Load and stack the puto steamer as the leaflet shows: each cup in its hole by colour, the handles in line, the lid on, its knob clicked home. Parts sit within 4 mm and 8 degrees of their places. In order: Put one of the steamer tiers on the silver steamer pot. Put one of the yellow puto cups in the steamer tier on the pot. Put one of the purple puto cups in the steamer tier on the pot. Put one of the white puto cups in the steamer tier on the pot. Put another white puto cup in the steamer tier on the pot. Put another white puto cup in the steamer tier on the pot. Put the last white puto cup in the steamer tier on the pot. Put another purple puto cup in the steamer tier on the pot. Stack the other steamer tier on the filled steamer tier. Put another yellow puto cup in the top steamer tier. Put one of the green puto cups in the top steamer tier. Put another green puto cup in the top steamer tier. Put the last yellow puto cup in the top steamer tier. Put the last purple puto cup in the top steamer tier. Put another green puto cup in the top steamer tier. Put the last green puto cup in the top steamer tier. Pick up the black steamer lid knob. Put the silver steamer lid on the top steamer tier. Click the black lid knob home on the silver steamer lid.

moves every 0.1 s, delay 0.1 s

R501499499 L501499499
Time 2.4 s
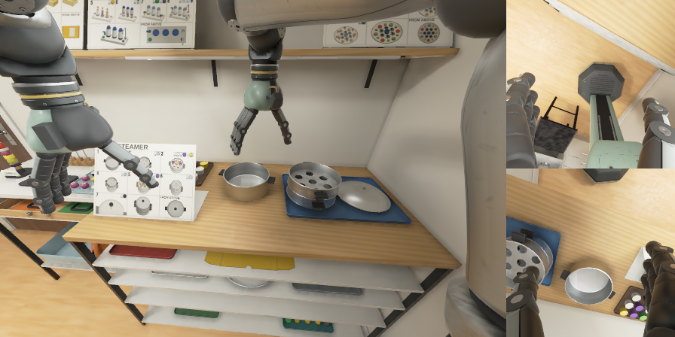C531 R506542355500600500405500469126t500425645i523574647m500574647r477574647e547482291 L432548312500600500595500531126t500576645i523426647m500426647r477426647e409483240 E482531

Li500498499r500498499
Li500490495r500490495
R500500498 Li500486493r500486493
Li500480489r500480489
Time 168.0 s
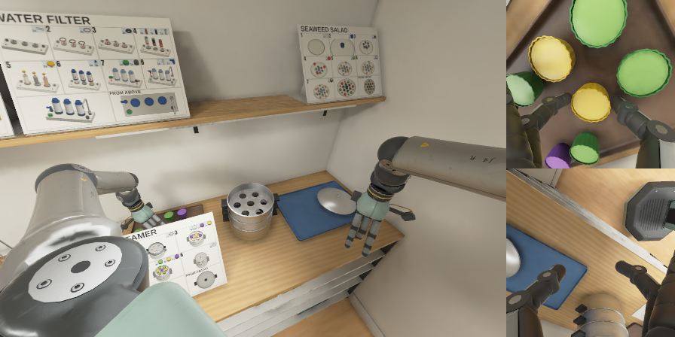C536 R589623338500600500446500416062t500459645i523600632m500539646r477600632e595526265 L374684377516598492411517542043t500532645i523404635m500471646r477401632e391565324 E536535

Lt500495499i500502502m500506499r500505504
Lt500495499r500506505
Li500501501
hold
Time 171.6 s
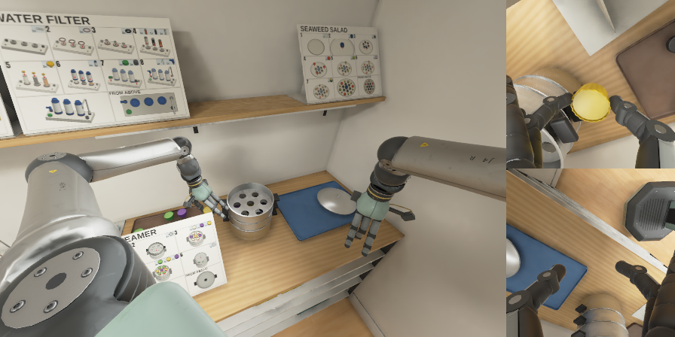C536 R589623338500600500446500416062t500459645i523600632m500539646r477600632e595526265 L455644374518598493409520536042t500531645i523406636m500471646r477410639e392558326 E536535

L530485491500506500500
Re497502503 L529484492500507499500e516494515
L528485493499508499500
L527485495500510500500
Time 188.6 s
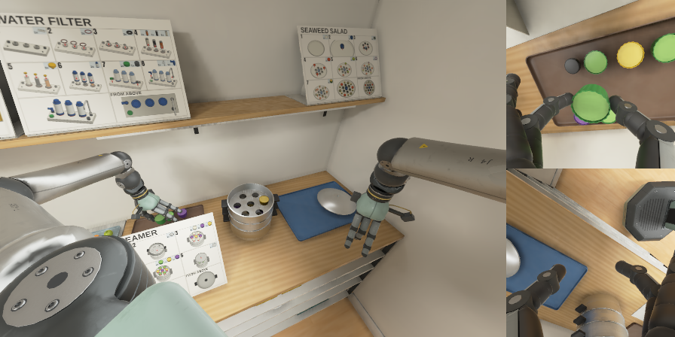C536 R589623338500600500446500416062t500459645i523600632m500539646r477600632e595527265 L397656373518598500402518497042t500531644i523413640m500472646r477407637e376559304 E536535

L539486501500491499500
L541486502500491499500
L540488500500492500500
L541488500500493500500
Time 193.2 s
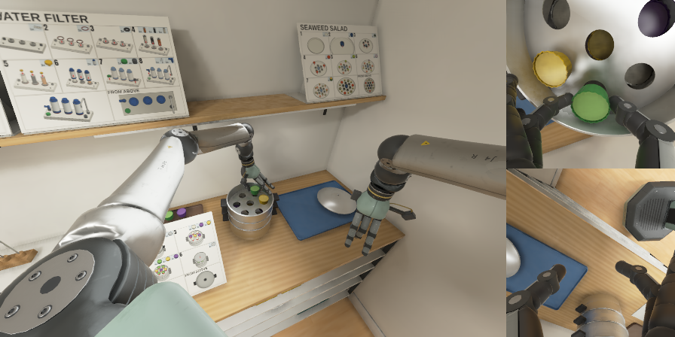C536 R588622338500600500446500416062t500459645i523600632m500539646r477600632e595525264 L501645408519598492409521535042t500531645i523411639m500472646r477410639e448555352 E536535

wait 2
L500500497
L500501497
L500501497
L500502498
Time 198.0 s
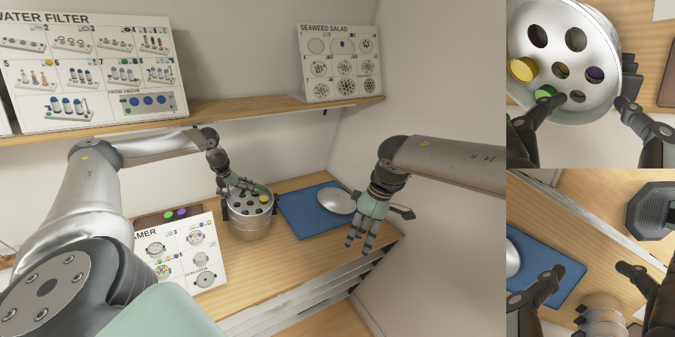C536 R588622338499600500446500416062t500459645i523600632m500539646r477600632e595526265 L474636388518597518403520484058t500539645i523398629m500463646r477398629e401555334 E536535

L466501483495489500500
L464504484495490499500
L463506484495490499500
L462506485496490499500
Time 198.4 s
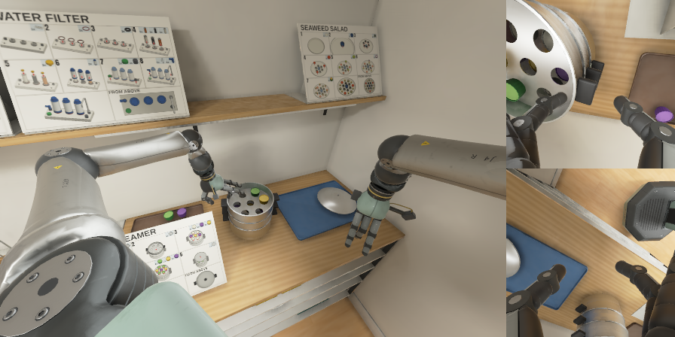C536 R589622338499600500446500416062t500459645i523600632m500539646r477600632e595526265 L456638381516598513408520466058t500539645i523398629m500463646r477398629e391557325 E536535

L462506486496490499500
L462507487496491499500
L461507488496491499500
L461506489497491499500
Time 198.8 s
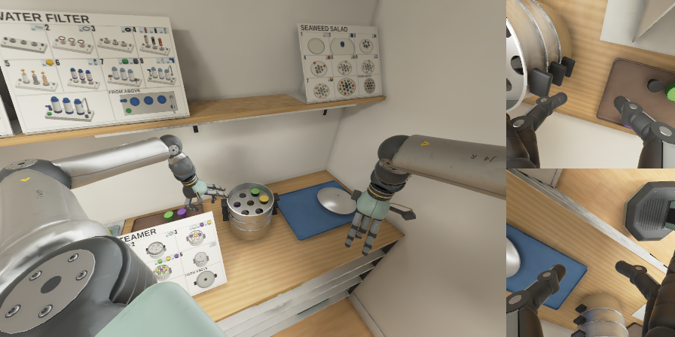C536 R589622338499600500446500416062t500459645i523600632m500539646r477600632e595526265 L439641376517598510414519452058t500539645i523398629m500463646r477398629e383558315 E536535

L461505490499492500500
L459505491500492500500e487504477
L460505491500492500500e488502478
Re497500503 L461506491500492500500e490497480
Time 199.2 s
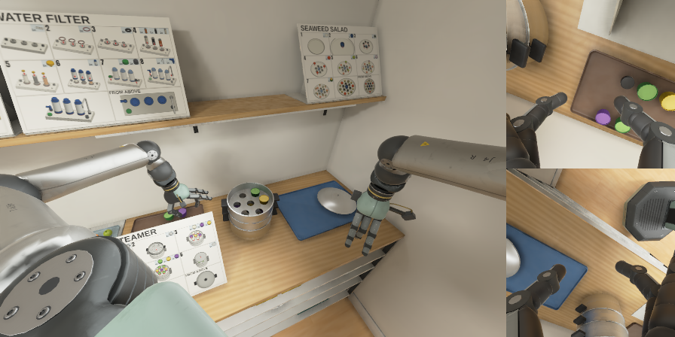C536 R589623338500600500446500416062t500459645i523600632m500539646r477600632e595526265 L424645373516598511420519443058t500539645i523398629m500463646r477398629e376560303 E536535

L461507491500493501500
L461508491500494501500
L461509491500494501500
L462509490500494500500
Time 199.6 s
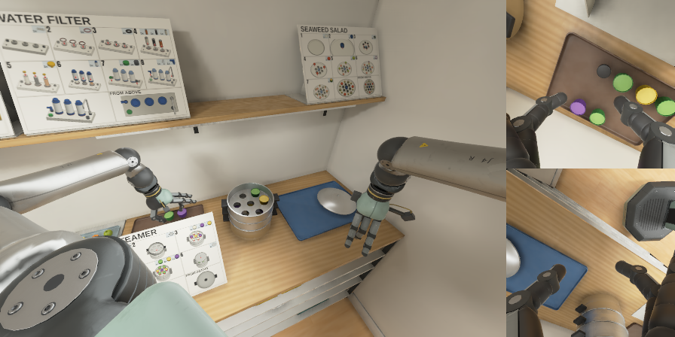C536 R589623338500600500446500416062t500459645i523600632m500539646r477600632e595526265 L407649370514598512426518435058t500539645i523398629m500463646r477398629e372559294 E536535

L465510489500494500500
L466510489500494501500
L467509490500495501500e497502490
L468510489500495500500
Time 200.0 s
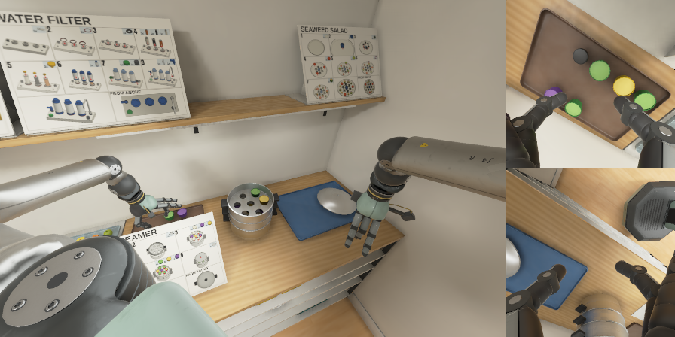C536 R589623338500600501446500416062t500459645i523600632m500539646r477600632e595526265 L391654366512598512432517429058t500539645i523398629m500463646r477398629e370558288 E536535

L470511490500496500500
L471512489500496500500
L473513490500496500500
L475514490500496501500
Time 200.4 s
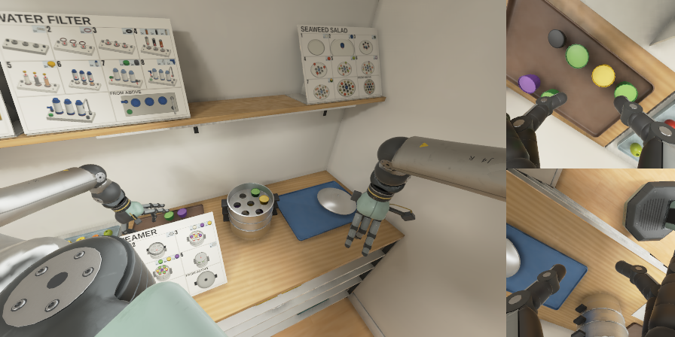C536 R589623338500600501446500416062t500459645i523600632m500539646r477600632e595526265 L377660362512598513437517424058t500539645i523398629m500463646r477398629e370558284 E536535

L478513491500497501500
L481513492501497500500
L483513492501497500500e500506498
L485513492500497500500e500507501
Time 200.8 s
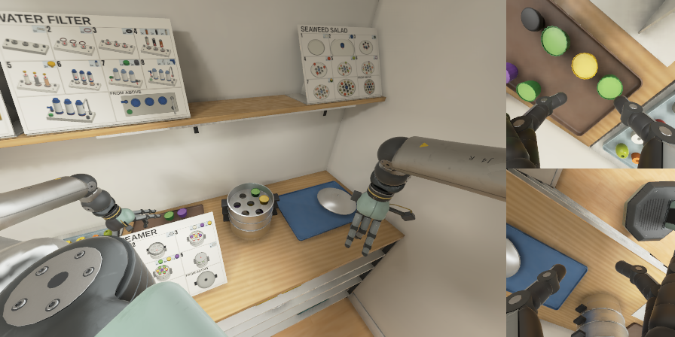C536 R589623338500600500446500416062t500459645i523600632m500539646r477600632e595526265 L370666359511598514440518422058t500539645i523398629m500463646r477398629e369560283 E536535

L488513493500498500500
L491514495500498501500
L493514496
L496514497500499500500
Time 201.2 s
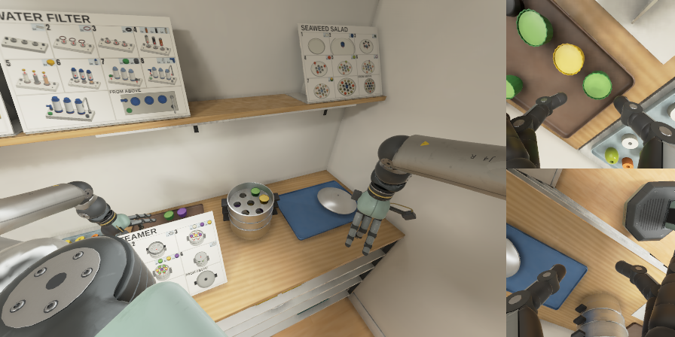C536 R589622338499600500446500416062t500459645i523600632m500539646r477600632e595526265 L365672357510599513442517420058t500539645i523398629m500463646r477398629e370561284 E536535

L498513498
L500513498
L500514498
L500514498501499500500
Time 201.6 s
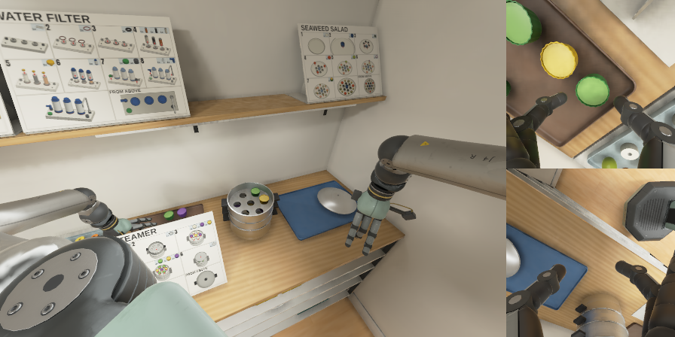C536 R589622338500600500446500416062t500459645i523600632m500539646r477600632e595526265 L365678357510599513443517420058t500539645i523398629m500463646r477398629e370563287 E536535

L501512498
L501509498
L500506498
hold
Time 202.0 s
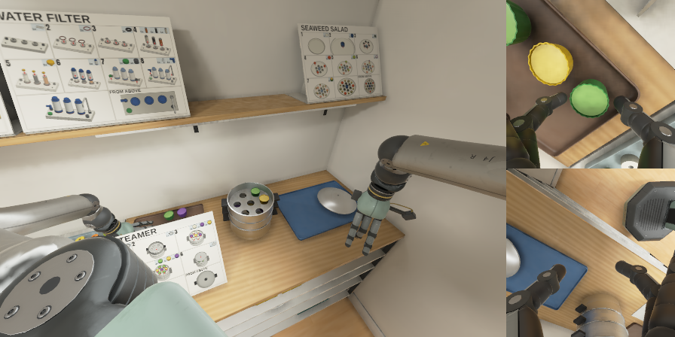C536 R589622338500600500446500416062t500459645i523600632m500539646r477600632e595526265 L365683357510598514443517419058t500539645i523398629m500463646r477398629e371564288 E536535

hold
L501499499
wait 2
L502499498
L503499499
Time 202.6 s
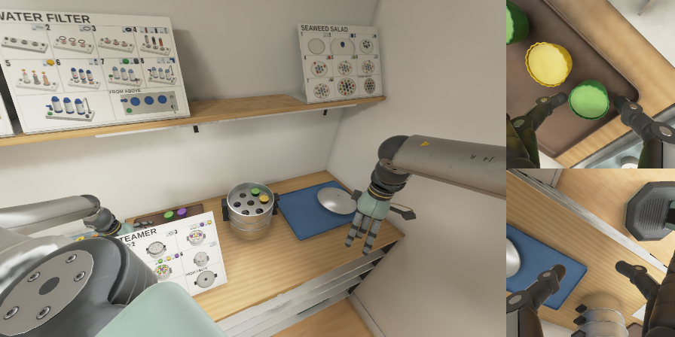C536 R589622338500600500446500416062t500459645i523600632m500539646r477600632e595526265 L365683357510598514443517419058t500539645i523398629m500463646r477398629e371564288 E536535

hold
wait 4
L501498499
hold
hold
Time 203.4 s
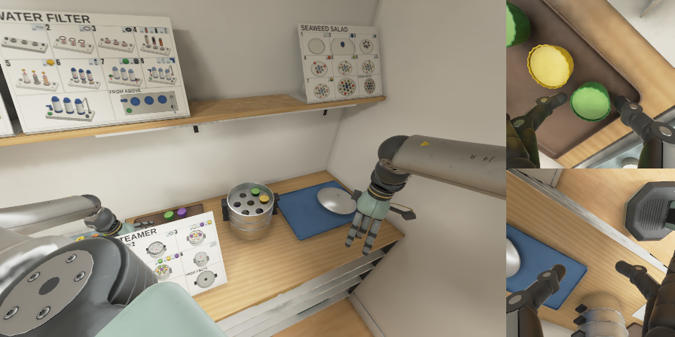C536 R589622338500600500446500416062t500459645i523600632m500539646r477600632e595526265 L366683357510598514443518420058t500539645i523398629m500463646r477398629e371564289 E536535

L500499499
hold
Lt500498500m500502500
Lt500495500m500505500
hold
Lt500495500m500505500
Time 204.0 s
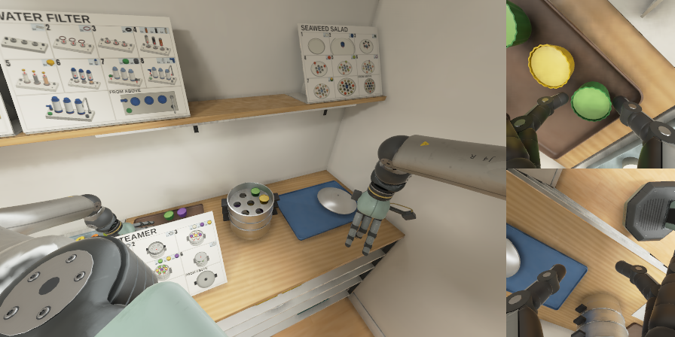C536 R589622338500600500446500416062t500459645i523600632m500539646r477600632e595526265 L365683357510598514443517419052t500536645i523398629m500466646r477398629e371564289 E536535

Lt500495500m500505500
Lt500497500i500500501r500501501
Lt500499500m500501500r500499500
Lt500499500m500502500
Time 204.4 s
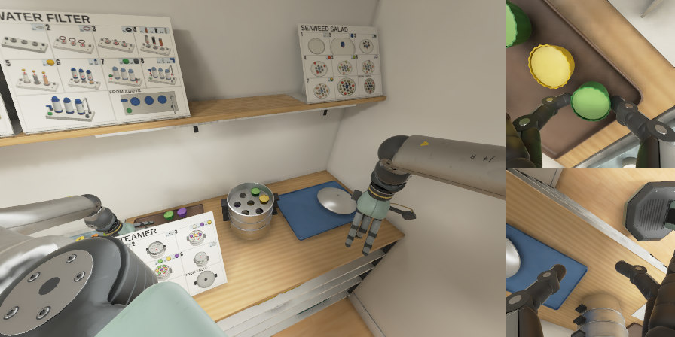C536 R589622338500600500446500416062t500459645i523600632m500539646r477600632e595526265 L365683357510598514443517419045t500532645i523397629m500470646r477397629e371564289 E536535

Lt500496499i500504503m500507499r500504503
Li500505504r500506505
Lt500495499i500506505r500505504
Lt500495499i500506505m500506499r500502502
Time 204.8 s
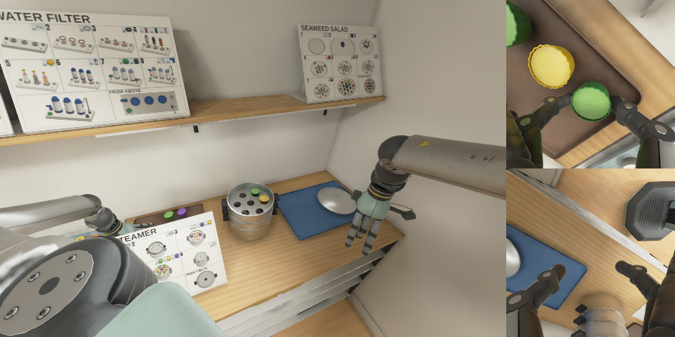C536 R589622338500600500446500416062t500459645i523600632m500539646r477600632e595526265 L365683357510598514443517419042t500532645i523403634m500472646r477406636e371564289 E536535

Li500506505
Li500506504r500500499
hold
Li500501501r500501501
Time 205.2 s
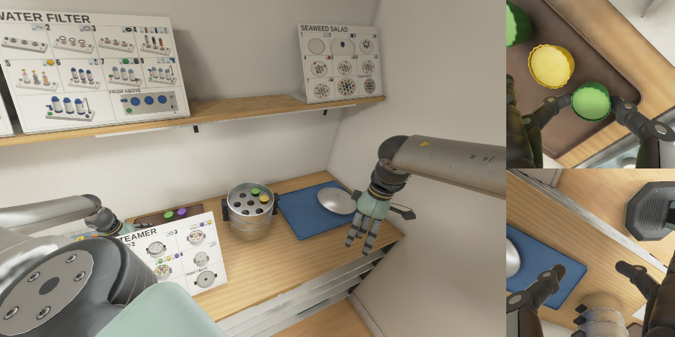C536 R589622338500600500446500416062t500459645i523600632m500539646r477600632e595526265 L366683357510598514443517419042t500531645i523409638m500472646r477407637e371564289 E536535

L500497498i500502501r500505503
L501494498i500502501m500505499
L501491498i500499499r500502501
L500488499i500501500r500501500e499500497
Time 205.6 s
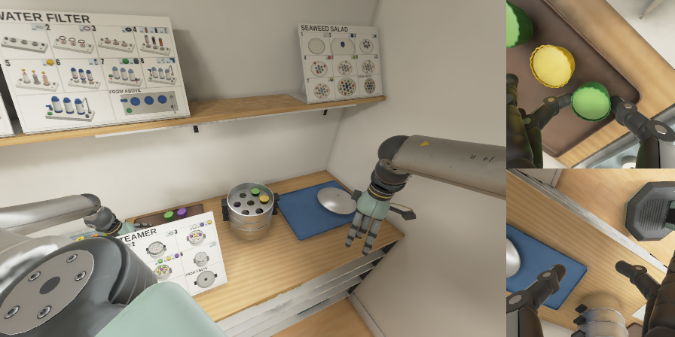C536 R589622338500600500446500416062t500459645i523600632m500539646r477600632e595526265 L366681357510598514443517419042t500531645i523411639m500472646r477411639e371564288 E536535

L500485498
L501483499
L502482498
L503482499
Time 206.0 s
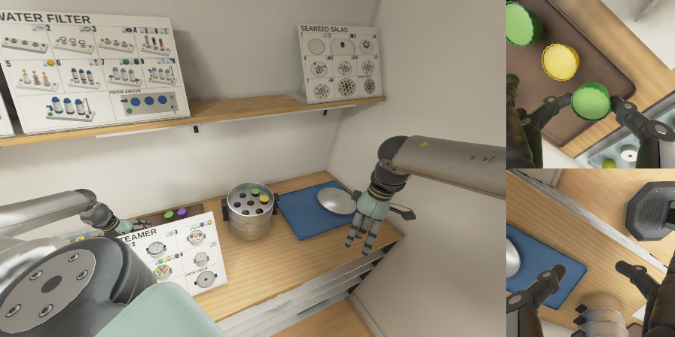C536 R589622338500600500446500416062t500459645i523600632m500539646r477600632e595526265 L366675357510598514443518420042t500531645i523412639m500472646r477412639e370562284 E536535

L505482500
L507483500
L510483500500499500500
L514483502500498500500
